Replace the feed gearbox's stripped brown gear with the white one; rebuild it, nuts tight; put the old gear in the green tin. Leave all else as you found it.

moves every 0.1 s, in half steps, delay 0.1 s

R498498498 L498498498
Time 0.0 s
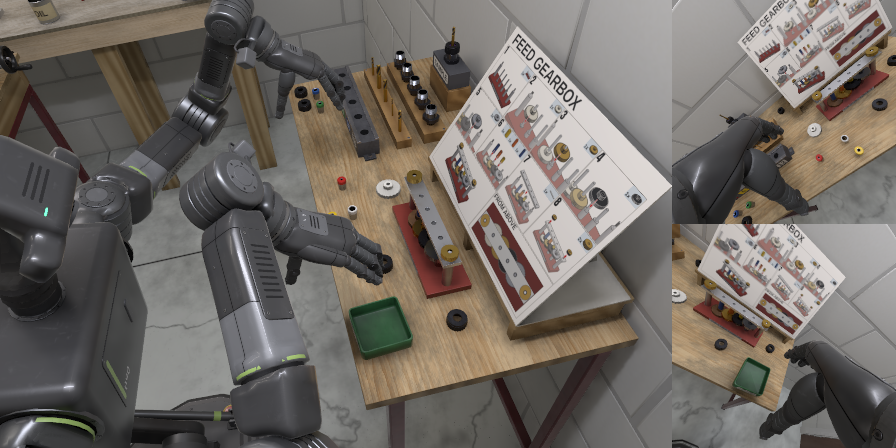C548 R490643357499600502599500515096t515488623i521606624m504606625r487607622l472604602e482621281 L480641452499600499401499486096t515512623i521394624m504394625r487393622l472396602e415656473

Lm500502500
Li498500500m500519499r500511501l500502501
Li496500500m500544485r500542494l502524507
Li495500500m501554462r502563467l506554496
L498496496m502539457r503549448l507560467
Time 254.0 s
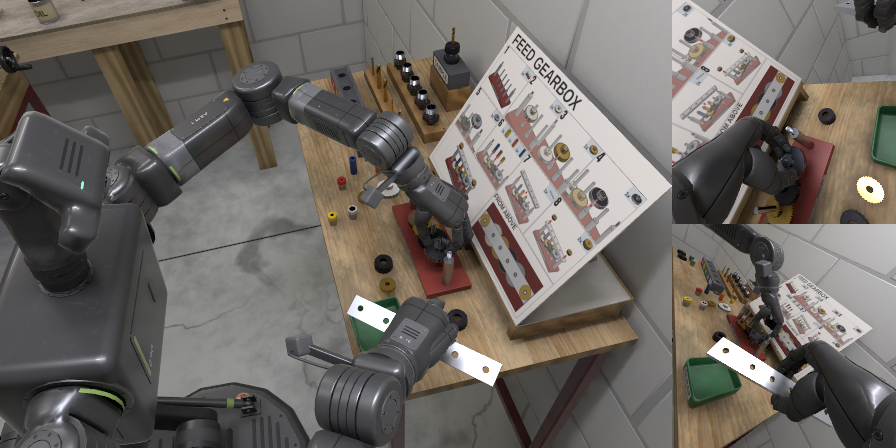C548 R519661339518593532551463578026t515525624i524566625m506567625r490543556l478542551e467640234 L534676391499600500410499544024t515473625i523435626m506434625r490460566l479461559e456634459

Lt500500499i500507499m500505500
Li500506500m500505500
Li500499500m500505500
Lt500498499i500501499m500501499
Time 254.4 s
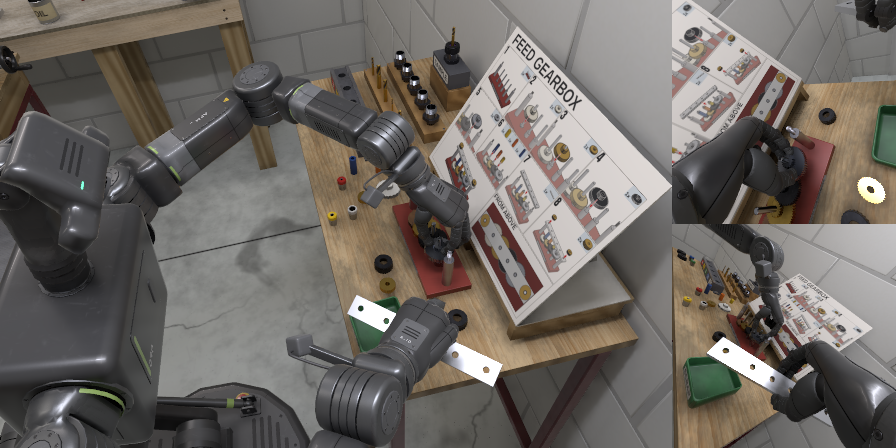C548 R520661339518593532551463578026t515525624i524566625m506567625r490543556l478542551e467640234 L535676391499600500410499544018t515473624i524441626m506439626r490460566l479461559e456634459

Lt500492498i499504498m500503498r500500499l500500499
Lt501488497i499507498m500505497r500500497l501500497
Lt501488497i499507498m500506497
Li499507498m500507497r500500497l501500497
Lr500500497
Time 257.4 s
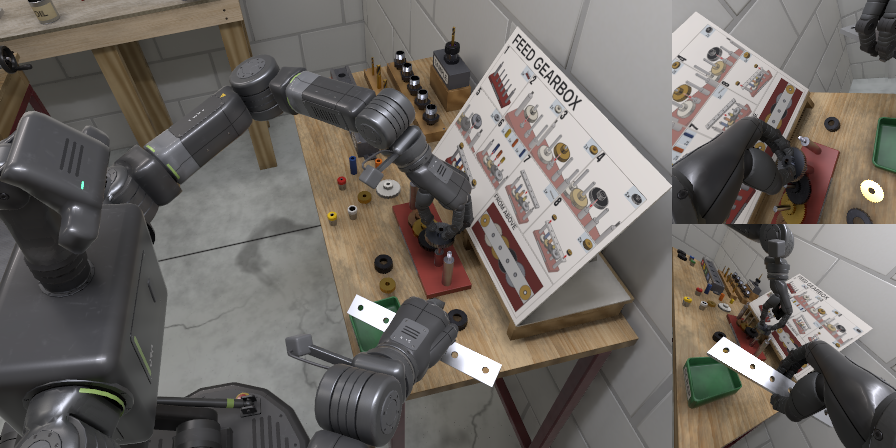C548 R519661339518593532551463578026t515525624i524566625m506567625r490543556l478542551e467640234 L535665391499600500410499544012t515468623i524443625m507441625r490458556l478458551e456630458

L492470499
L474472496e490482505
L451482494e481482516
L439492493
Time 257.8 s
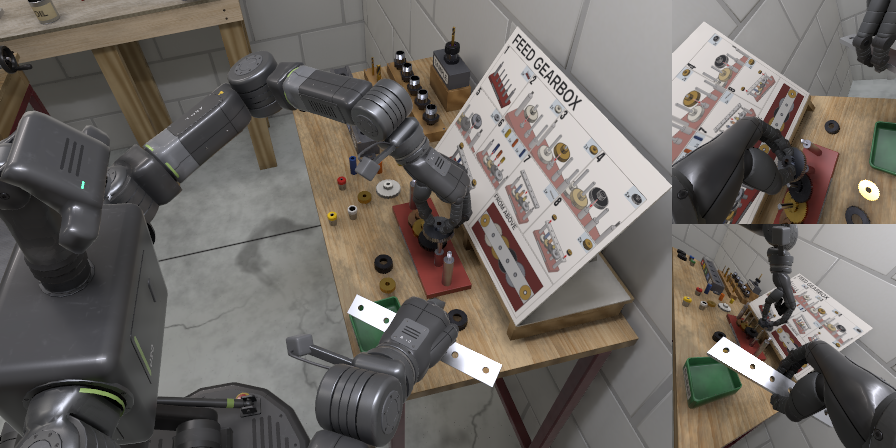C548 R520661339518593532551463578026t515525624i524566625m506567625r490543556l478542551e467640234 L532660390499600500410499544012t515468623i524443625m507441625r490458556l478458551e455628458

L435504491
L435506489
L433508489
L433508491
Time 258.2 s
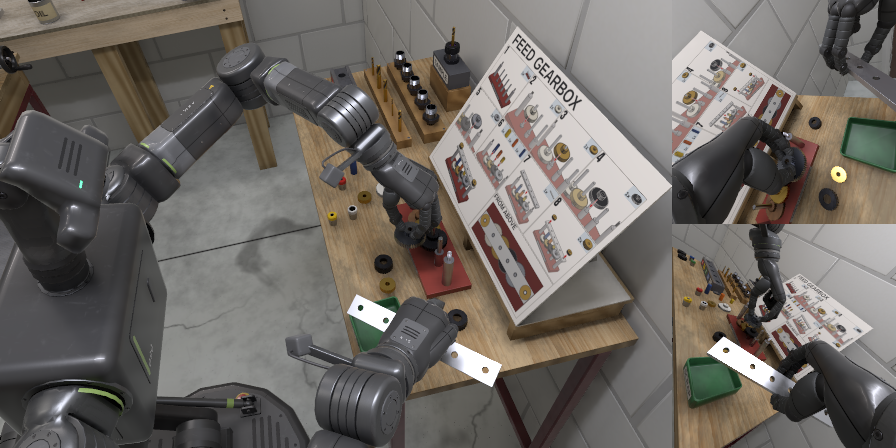C548 R519661339518593532551463578026t515525624i524566625m506567625r490543556l478542551e467640234 L521661388499600500410500544011t515468623i524443625m507441625r490458556l478458551e450627463

L433508489e479496518
L435510489e481494516
L437514487e483498513
L445524488
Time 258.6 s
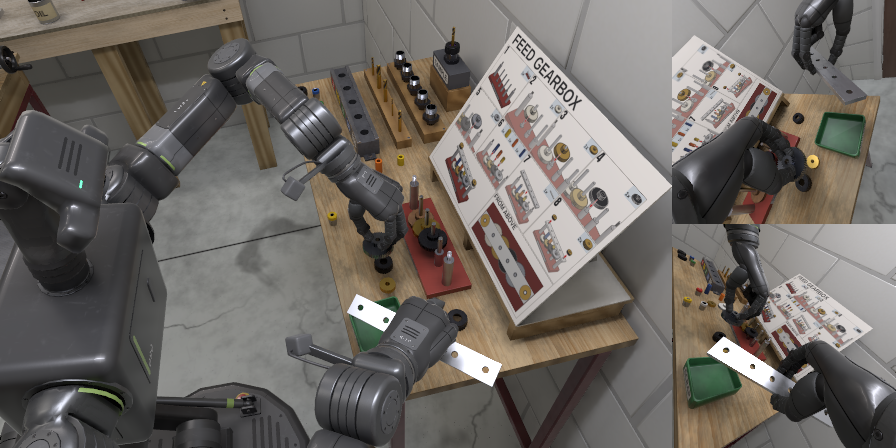C548 R519661339518593532551463578026t515525624i524566625m506567625r490543556l478542551e468640234 L505663385500600500410500544011t515468623i524443625m507441625r490458556l478458551e445626467

L455534492
L470552496
L486558499
L494560498t502489497m499506498r500499500
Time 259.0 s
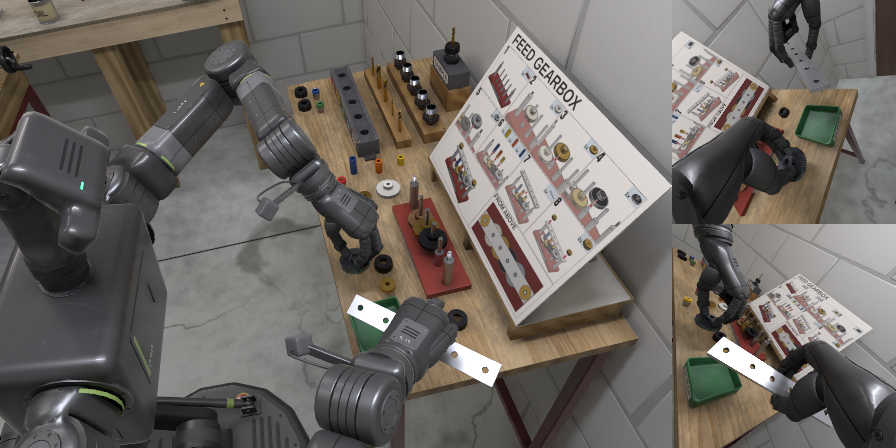C548 R519661339518593532551463578026t515525624i524566625m506567625r490543556l478542551e468640234 L497670383499600500410500544011t515468623i524443625m507441625r490458556l478458551e443629469

L498554498
L498544500e504518500
L498534502e500512502
L498522502
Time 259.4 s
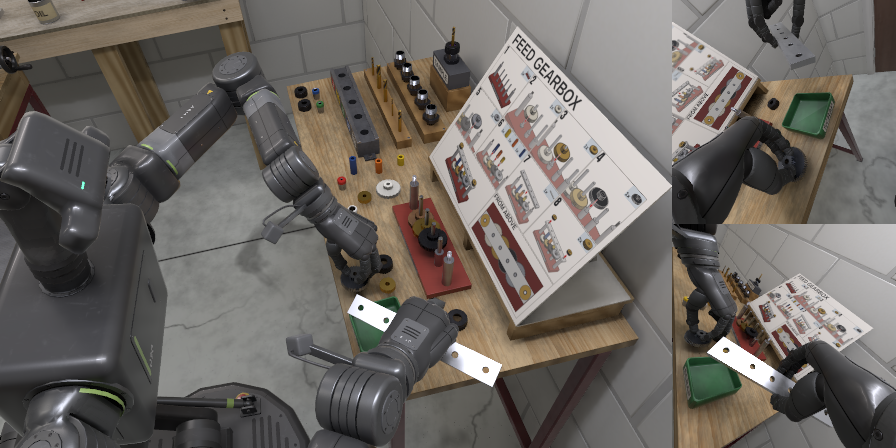C548 R520661339518593532551463578026t515525624i524566625m506567625r490543556l478542551e468640234 L496684383499600500410499544011t516468623i524443625m506441625r490457556l478458551e444635470

L498512500
hold
hold
hold
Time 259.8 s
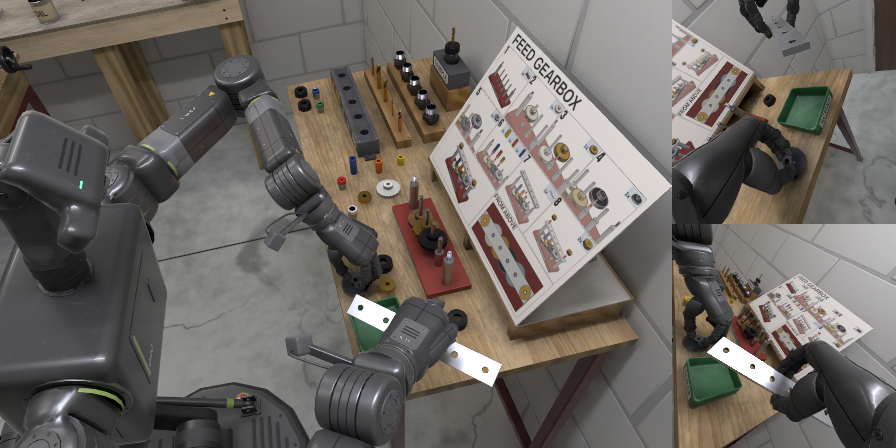C548 R519661339518593532551463578026t515525624i524566625m506567625r490543556l478542551e467640234 L496687383499600500410499544011t516468623i524443625m506441625r490457556l478458551e444636470

L498498500
Lt500489497m500505498
L498500502
L496500502
L496502502
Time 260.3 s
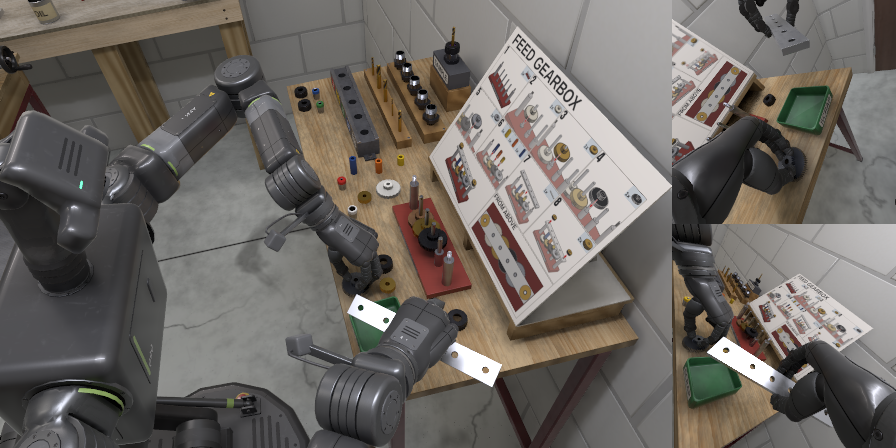C548 R519661339518593532551463578026t515525624i524566625m506567625r490543556l478542551e467640234 L496688383499600500410499544011t515468623i524443625m506441625r490457556l478458551e444637470

L498502500
hold
L498500500
L496500500
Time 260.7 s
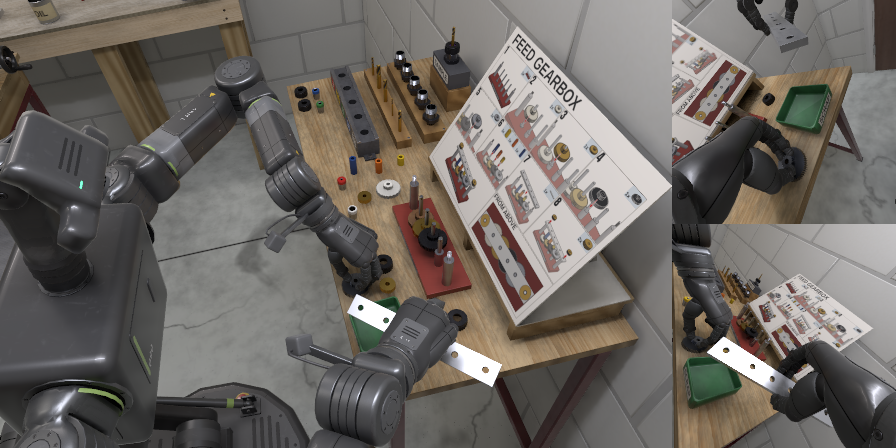C548 R519661339518593532551463578026t515525624i524566625m506567625r490543556l478542551e467640234 L496689383499600500410499544011t515468623i524443625m506441625r490457556l478458551e444637470

L496500500
L498500500
L498496500
hold
hold
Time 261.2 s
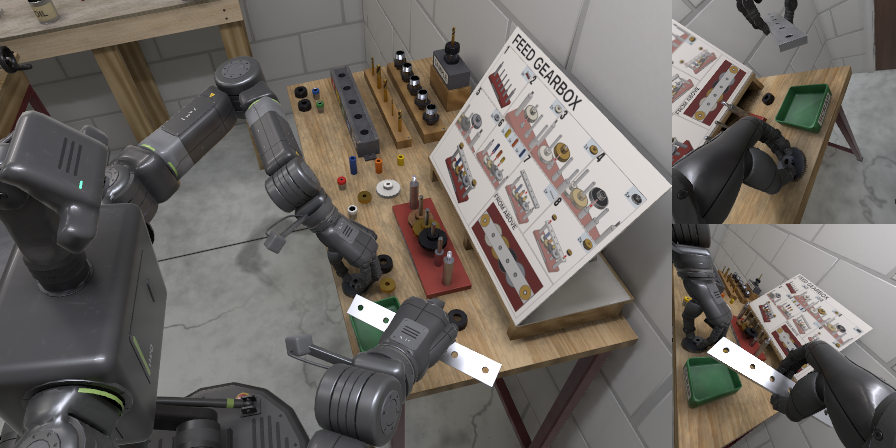C548 R519661339518593532551463578026t515525624i524566625m506567625r490543556l478542551e467640234 L496689383499600500410499544011t515468623i524443625m506441625r490457556l478458551e444637470

L498498500
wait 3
Lt500495499i500502499m500503499
Lt500501500i500499500m500499500
hold
Lt500501500i500498500m500498500
Lt500502500i500498500m500498500
Lt500503500i500497500m500497500
Lt500507500i500491500m500492500r500500503l500501501
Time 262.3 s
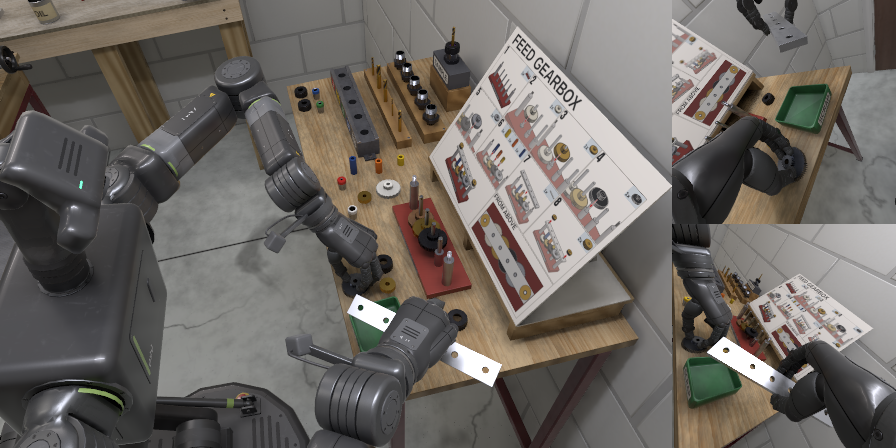C548 R519661339518593532551463578026t515525624i524566625m506567625r490543556l478542551e467640234 L496689383499600500410499544016t515470624i524440625m506438625r490457556l478458551e444637470

Lt500505500r500501504l500502505
Lt500502501r500502507l500501504
Lr500501504l500501503
Lr500500503l501502503
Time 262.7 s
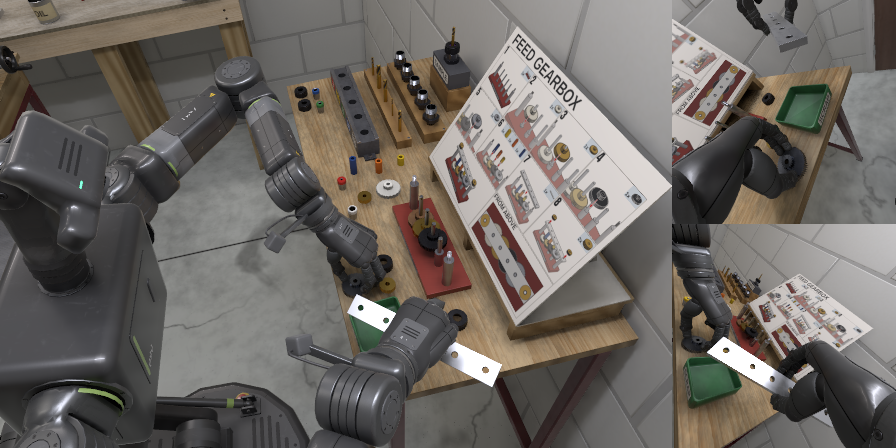C548 R519661339518593532551463578026t515525624i524566625m506567625r490543556l478542551e467640234 L496689383499600500410499544030t515476624i524432625m506431625r490459562l478460555e444637470

L498496500r500500502
L498490500l501501502
L498482500r500500502
L498478500r500501501l500499501
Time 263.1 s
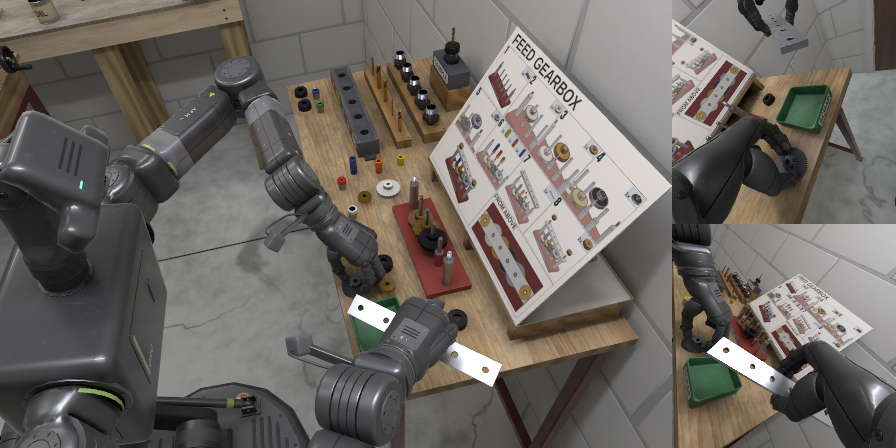C548 R519661339518593532551463578026t515525624i524566625m506567625r490543556l478542551e467640234 L496688383499600500410499544030t515476625i524431625m506430625r490459564l479462558e444637470

L498476500r500501501
L500466500l500499501
L500452500
L500436498l500500501
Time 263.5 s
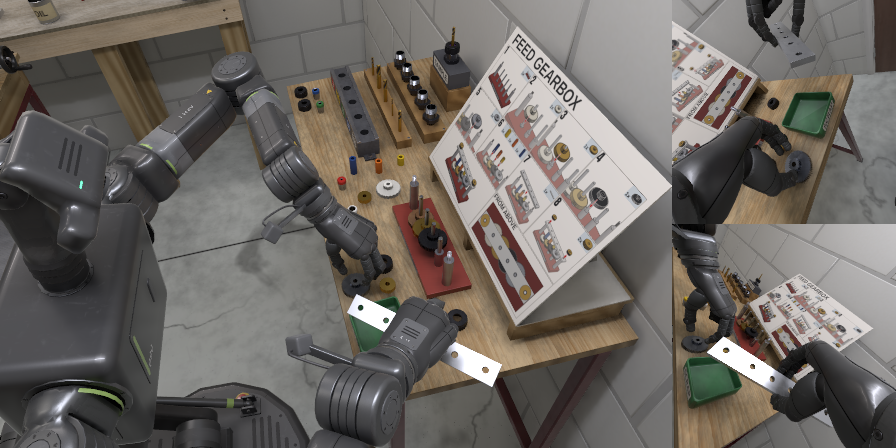C548 R519661339518593532551463578026t515525624i524566625m506567625r490543556l478542551e467640234 L496682383499600500410499544030t515476625i524431625m506430625r490460566l479461559e444635470

L500422496
L516426505e497462492
L542442519e500476494
L563462529e506494494
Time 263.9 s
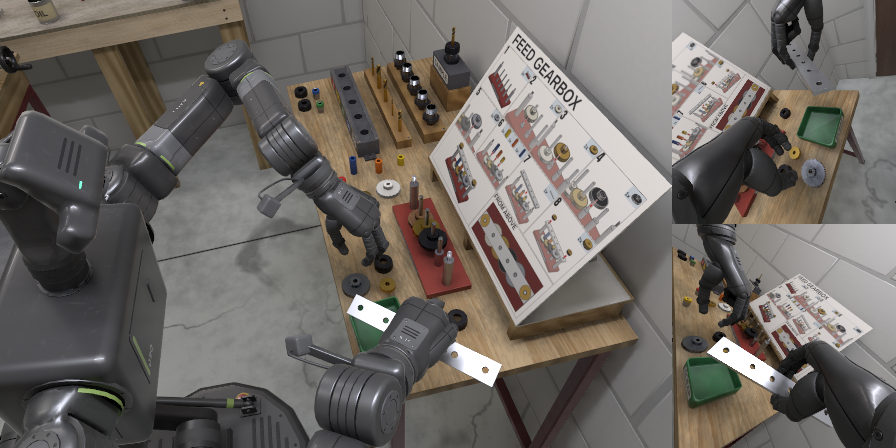C548 R519661339518593532551463578026t515525624i524566625m506567625r490543556l478542551e467640234 L499667384499600500410499544030t515476625i524431625m506430625r490460566l479461560e443628469

L573482534e511508493
L579492536e513508491
L579498536
L577500534
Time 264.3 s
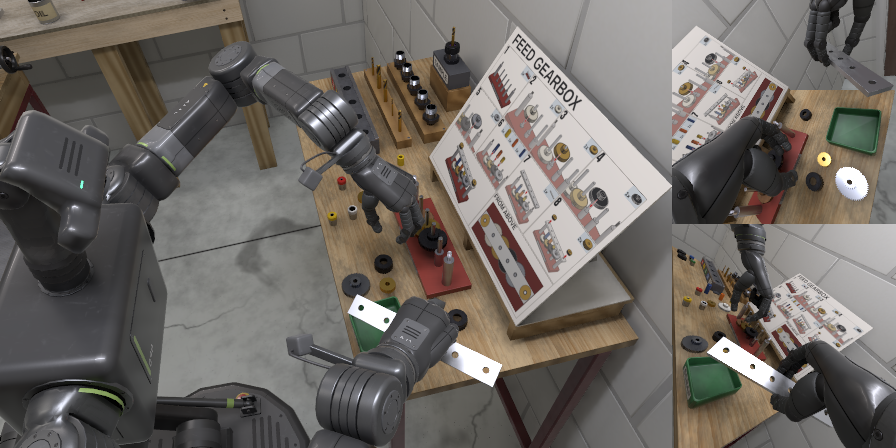C548 R520661339518593532551463578026t515525624i524566625m506567625r490543556l478542551e467640234 L515663391498600500410499544030t515476625i524431625m506430625r490460566l479461560e445628467

L577504534
L568508529
L550522522
L527526514
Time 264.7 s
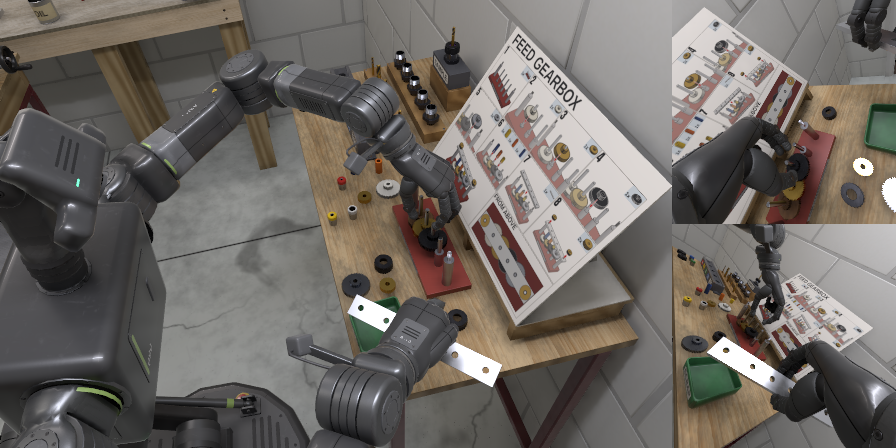C548 R520661339518593532551463578026t515525624i524566625m506567625r490543556l478542551e467640234 L530665398498600499410499545030t515476625i524431625m506430625r490460566l479461560e450631464

L509522507
L500514502
hold
hold
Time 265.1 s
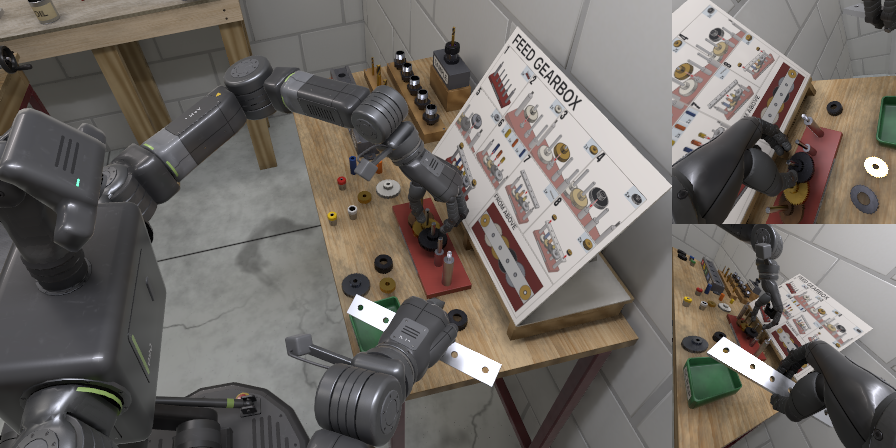C548 R519661339518593532551463578026t515525624i524566625m506567625r490543556l478542551e467640234 L533670400499600500410499544030t515476625i524431625m506430625r490460566l479461560e451633463

hold
L496504500
L496510500e498498502
L498518502
L498522502
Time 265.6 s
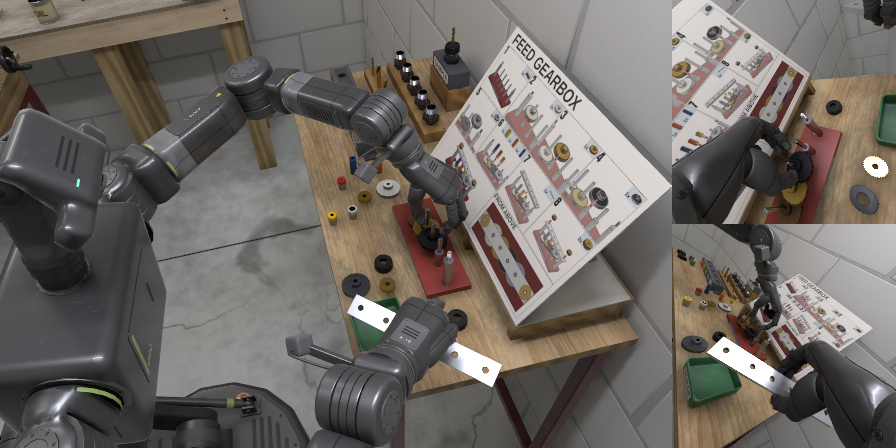C548 R519661339518593532551463578026t515525624i524566625m506567625r490543556l478542551e467640234 L533671399499600500410499544030t515476625i524431625m506430625r490460566l479461560e451634463

L498524502
L498524500
L498520500
L498514500
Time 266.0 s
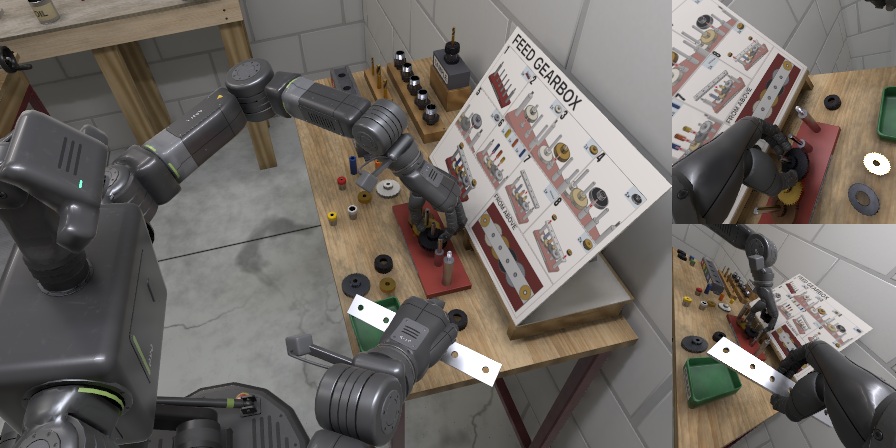C548 R519661339518593532551463578026t515525624i524566625m506567625r490543556l478542551e467640234 L533677400499600500410499544030t515476625i524431625m506430625r490460566l479461560e451636464

L498506500
hold
Li500499500
hold
hold
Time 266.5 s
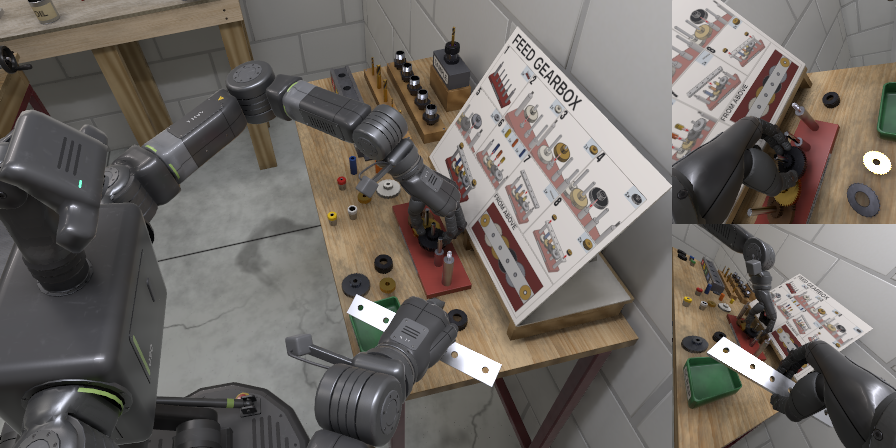C548 R519661339518593532551463578026t515525624i524566625m506567625r490543556l478542551e467640234 L533679400499600500410499544030t515476625i524431625m506431625r490460566l479461560e451637464

L496498498
L496496498t500500499
hold
L498496500
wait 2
Lt500496501i500504501m500505500
hold
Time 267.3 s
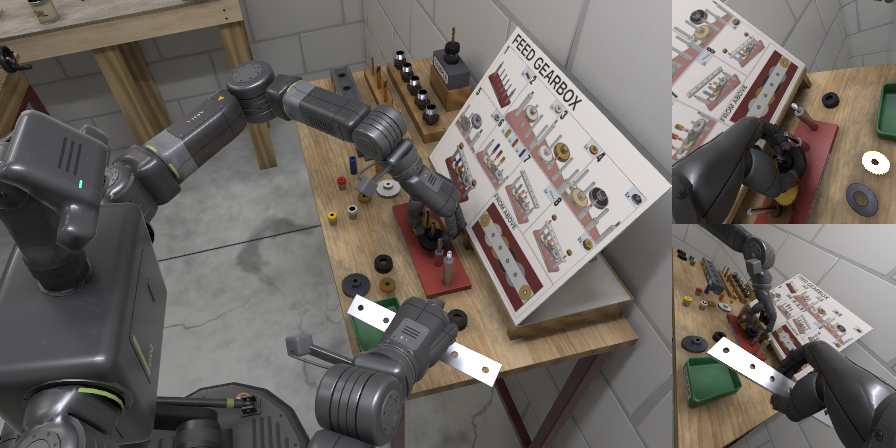C548 R519661339518593532551463578026t515525624i524566625m506567625r490543556l478542551e467640234 L533678400499600500410499544030t515476624i524430625m506430625r490460566l479461560e451637464

Lt500496500i500505500m500505500
Lt500495500i500507500m500505500
Lt500495500i500507500m500505500
Lt500496500i500507500m500505500
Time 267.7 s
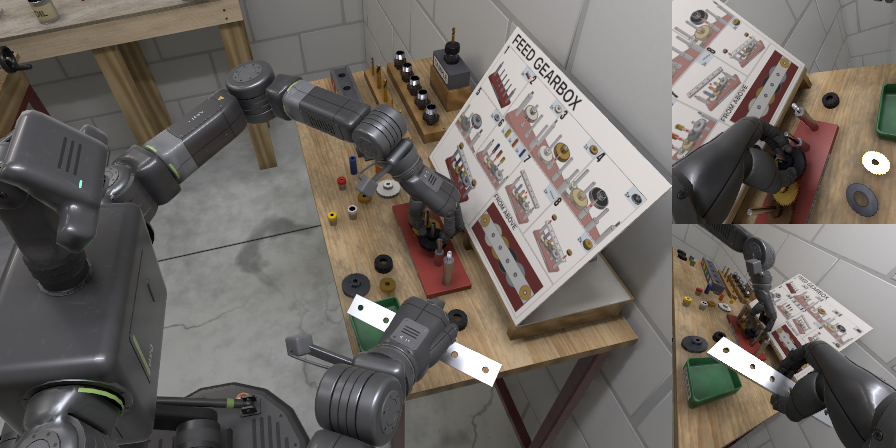C548 R519661339518593532551463578026t515525624i524566625m506567625r490543556l478542551e467640234 L533678400499600500410499544019t515471624i524437626m506437626r490460566l479461560e451637464

Lt500499500i500507500
Lt500498499i499503499m500502499
Lt501492498i499504498m500504498r500500499l500500499
Lt501486496i498505497m500506497r500500497l501500497
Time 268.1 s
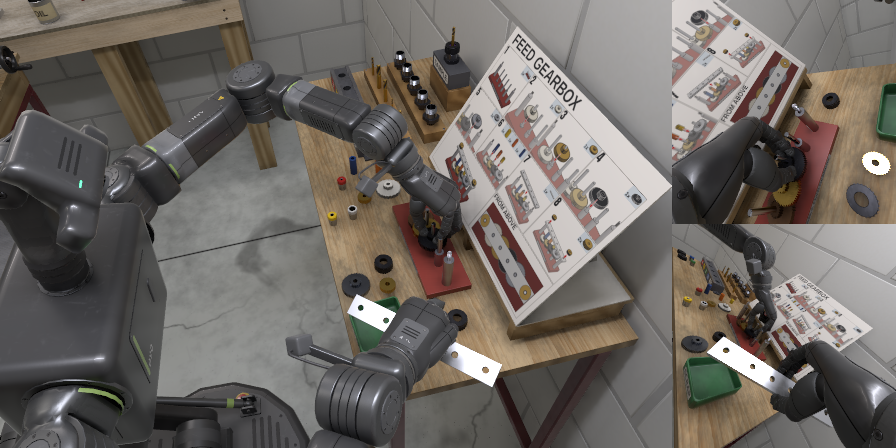C548 R520661339518593532551463578026t515525624i524566625m506567625r490543556l478542551e467640234 L533678399499600500410499544013t515469625i524443626m506440626r490460566l479461560e451637464

Lt501488497i499505498m500505498
Lr500500497l501499497
Lr500500497
Lr500500497l500500498
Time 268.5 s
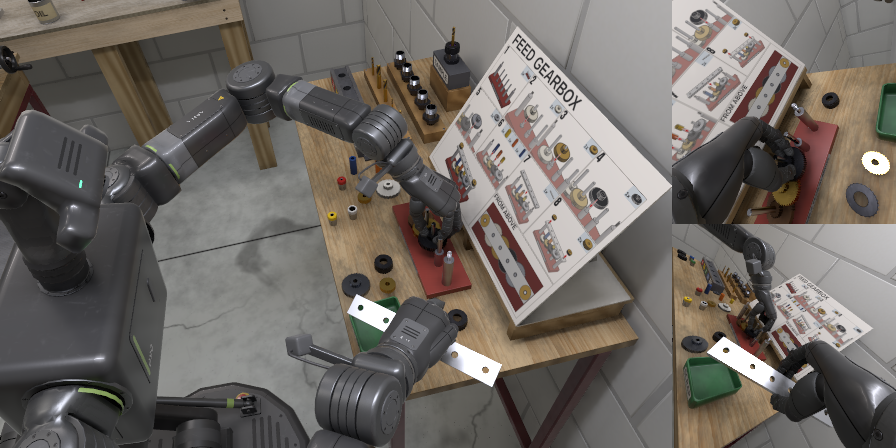C548 R519661339518593532551463578026t515525624i524566625m506567625r490543556l478542551e467640234 L533678400499600500410499544011t515467625i524443625m507440626r490460563l479461556e451637464

Lr500500497l500500498
hold
Lr500499497l500499498
hold
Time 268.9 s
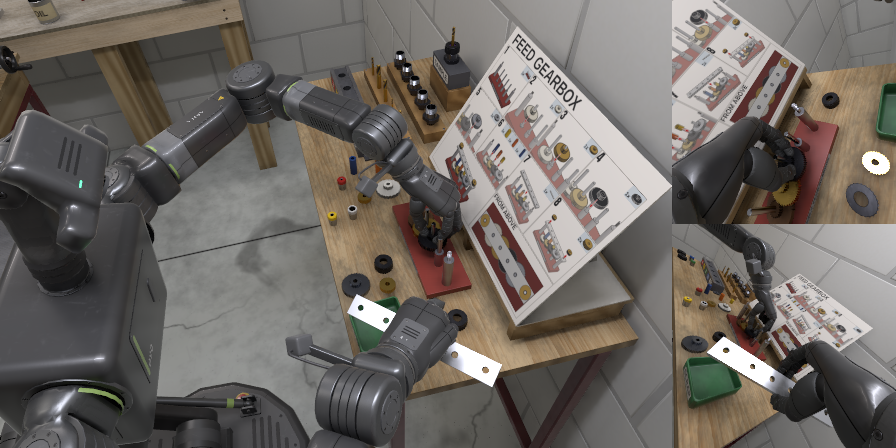C548 R519661339518593532551463578026t515525624i524566625m506567625r490543556l478542551e467640234 L533678400499600500410499544011t515467625i524443626m507440626r491460559l479460554e451637464

hold
L498492500r499499499l500499499
L498488500
L498484500
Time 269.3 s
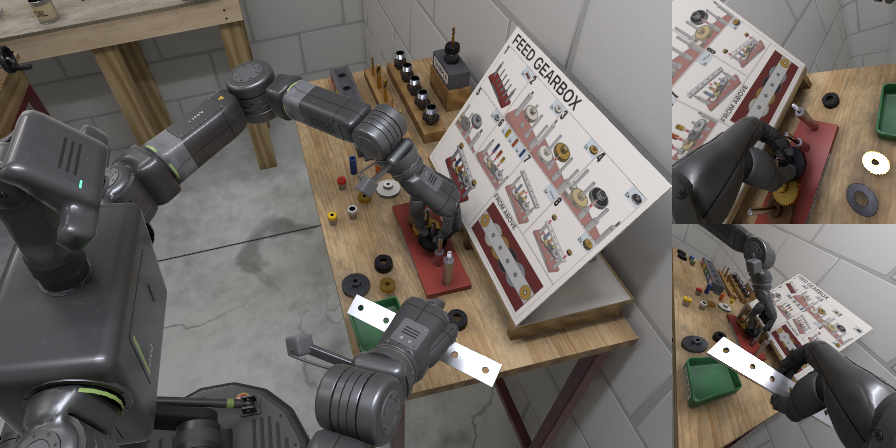C548 R520661339518593532551463578026t515525624i524566625m506567625r490543556l478542551e467640234 L533678400499600500410499544011t515467625i524442626m507440626r490459557l479459552e451636464

L496482500m499506497r500499499l500499499
L496480500
L498478500
L498478500t501488496i499506498m500507497r500499500
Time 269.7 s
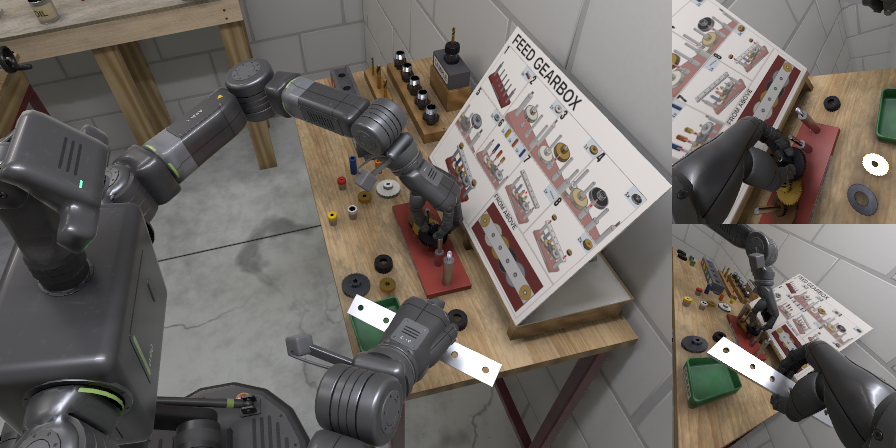C548 R519661339518593532551463578026t515525624i524566625m506567625r490543556l478542551e467640234 L532675400499600500410499544011t515467625i524442626m506440625r490458556l478458551e451635464

L498476500t501486496i498507498
L498476500
L498478500m500508497
L498478500t500486495
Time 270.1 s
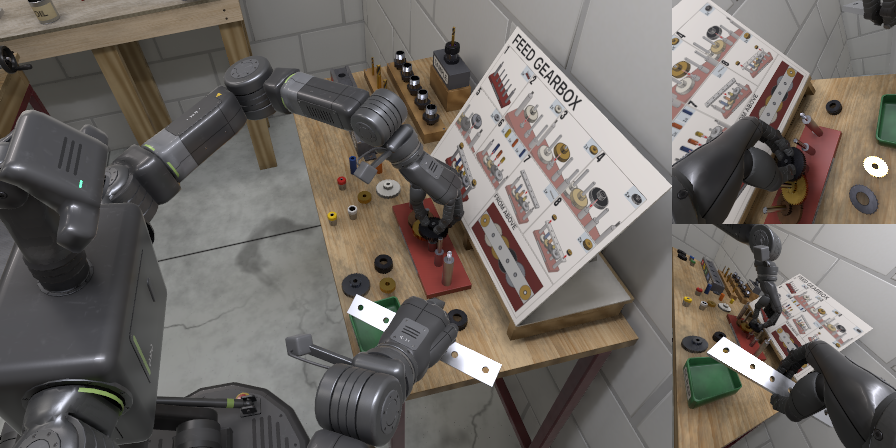C548 R519661339518593532551463578026t515525624i524566625m506567625r490543556l478542551e467640234 L533670399499600500410499544011t515467625i524443626m506440625r490457556l478458551e451634463

L498476500i499507497
L496474500
L496476500
L496480500e500486496
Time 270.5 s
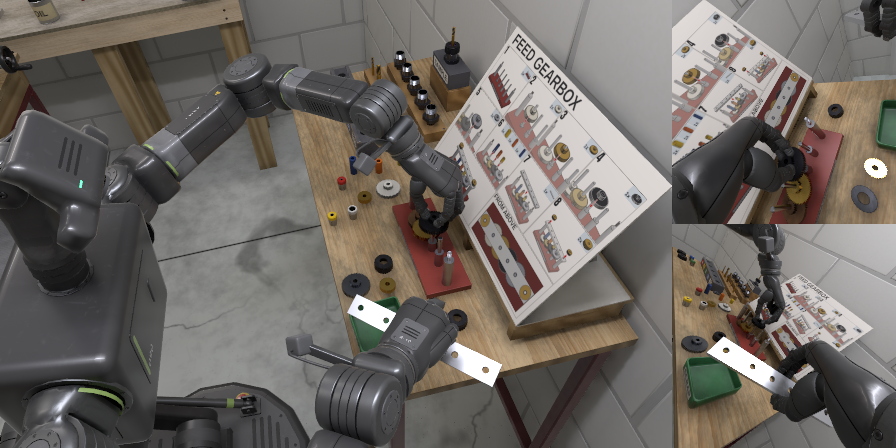C548 R520661339518593532551463578026t515525624i524566625m506567625r490543556l478542551e467640234 L532666400499600500410499544010t514467624i524443625m507440626r490457556l478458551e451632463

L498480500
L496474500
L490472501
L472474504
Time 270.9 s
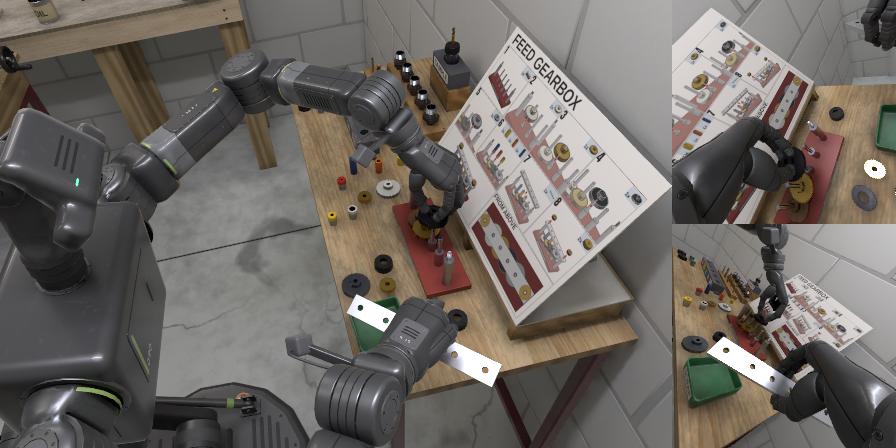C548 R519661339518593532551463578026t515525624i524566625m506567625r490543556l478542551e467639234 L532662399499600500410499544010t514467624i524443625m507440626r490457556l478458551e451630462

L452482506
L439494509
L433504511
L429508512t502486496i499506498e457502536
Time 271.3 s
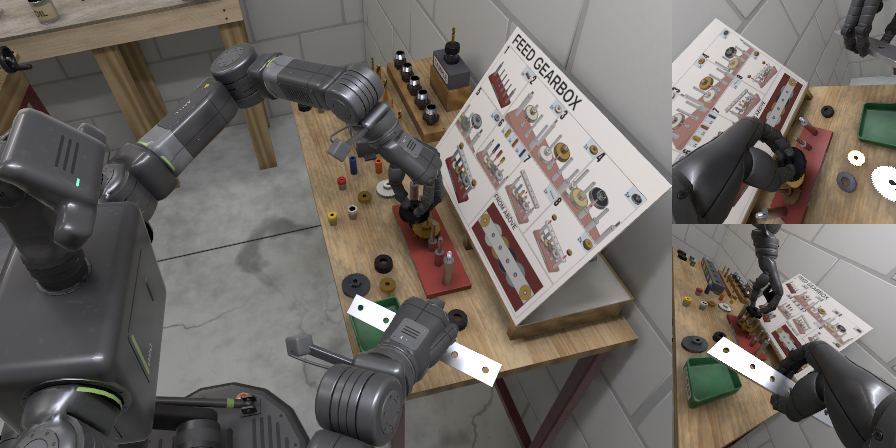C548 R519661339518593532551463578026t515525624i524566625m506567625r490543556l478542551e467639234 L524659400499600500410500544010t514467624i524443625m507440626r490457556l478458551e446629467

L431508510
L432506507
L434506505
L432508507
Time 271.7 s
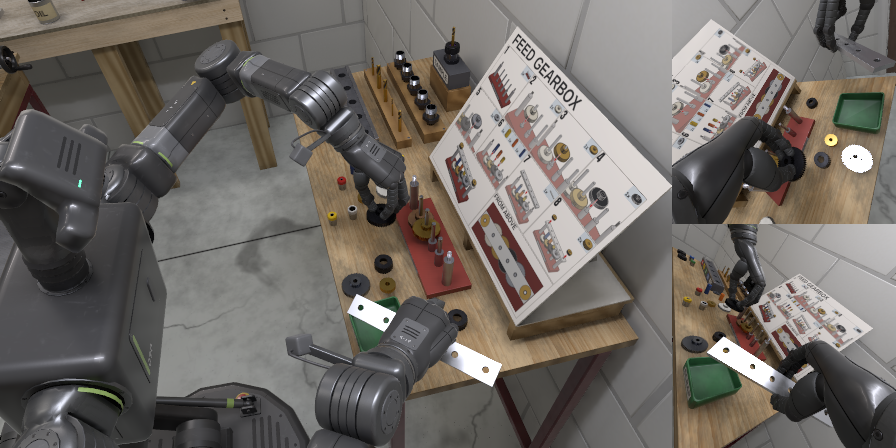C548 R520661339518593532551463578026t515525624i524566625m506567625r490543556l478542551e467640234 L508662402499600500410500544010t515467624i524443625m507440626r490457556l478458551e437630474

L434512507
L440526507
L450540506
L470552504
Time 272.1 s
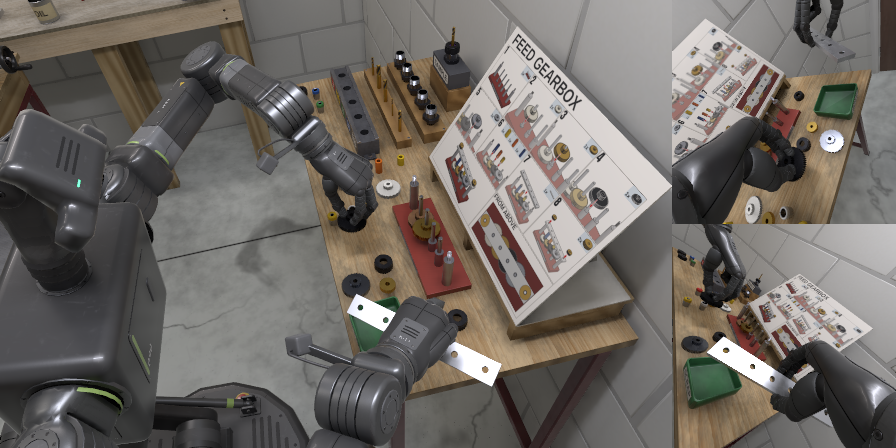C548 R519661339518593532551463578026t515525624i524566625m506567625r490543556l478542551e467640234 L496666403500600500410500544010t515467624i524443625m507440626r490457556l478458551e428633479

L486558501500502502500e489516507
L496558500
L498552500
L498544502
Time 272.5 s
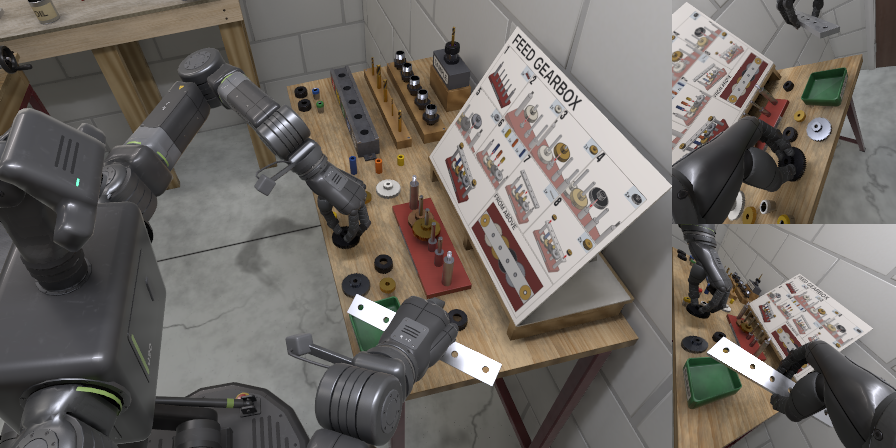C548 R520661339518593532551463578026t515525624i524566625m506567625r490543556l478542551e467640234 L492678404499600500411499545010t515467624i524443625m507440626r490457556l478458551e424637481

L498532502
L498522500i498505498m499509495
L498512498
hold
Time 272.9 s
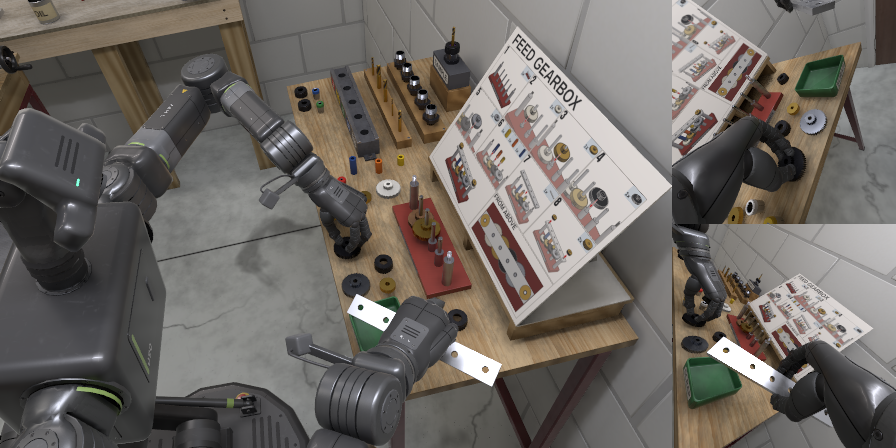C548 R519661339518593532551463578026t515525624i524566625m506567625r490543556l478542551e467640234 L492686404498600500411499545010t515467624i524443625m506440625r490457556l478458551e424640481

L498498498
Li499506498m500507497
hold
hold
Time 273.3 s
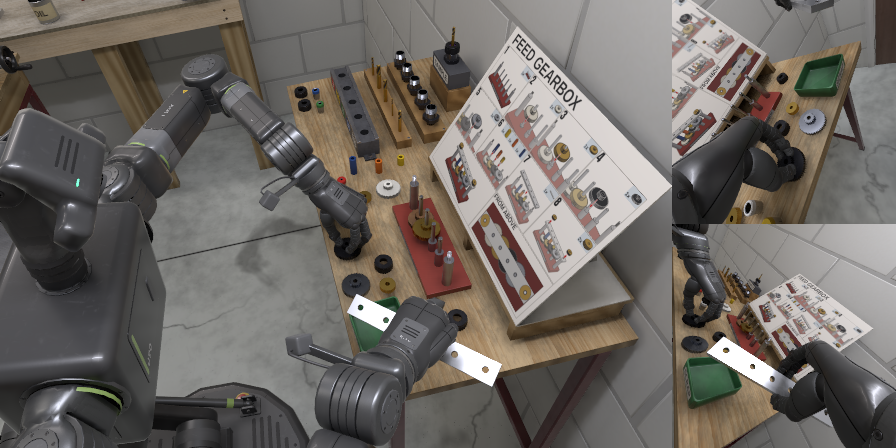C548 R519661339518593532551463578026t515525624i524566625m506567625r490543556l478542551e467640234 L492687404498600500411499545010t516467624i524443625m506440625r490457556l478458551e424641481

L500500498
hold
L498502500
L498502500
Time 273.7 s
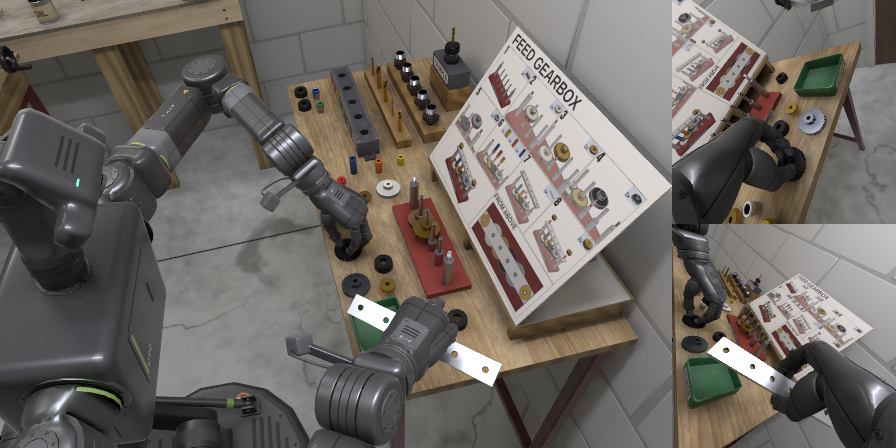C548 R519661339518593532551463578026t515525624i524566625m506567625r490543556l478542551e467640234 L492687403498600500411499545010t516467624i524443625m506440625r490457556l478458551e424641481

hold
L500500498
L500500498
L498500498
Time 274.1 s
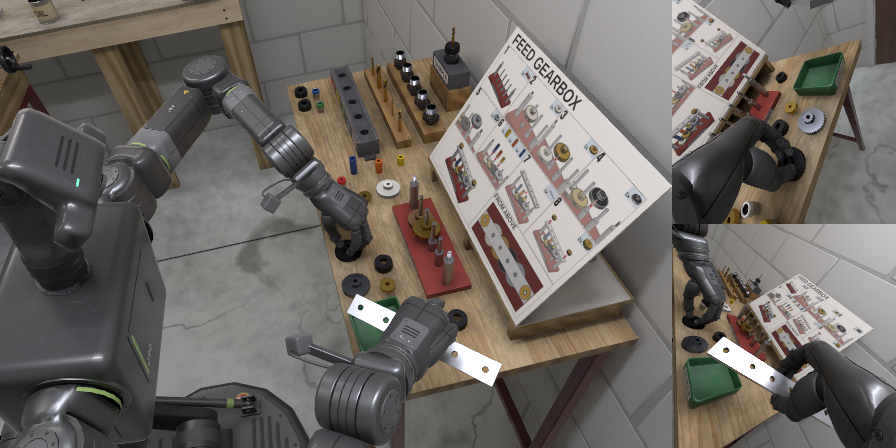C548 R519661339518593532551463578026t515525624i524566625m506567625r490543556l478542551e467640234 L492688403498600500411499545010t516467624i524443625m506440625r490457556l478458551e424641481

L498500500
Rm500489495 L498502500
L498502500
L498496500
